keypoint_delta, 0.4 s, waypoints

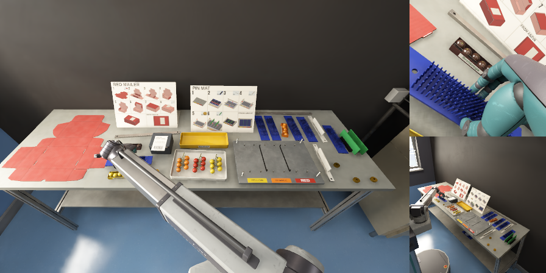R -420 781 590, 0 100 -1, -5 1 100, 38, tips 15 17 122, 24 70 123, 6 71 123, -8 28 67, -17 30 58. Base. Head 1 46. Camera 832, 0 72 70, 100 0 0

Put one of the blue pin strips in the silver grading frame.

R514435490501500514496499485t502519496i499489498m500491497r500500496l500501500 E500500
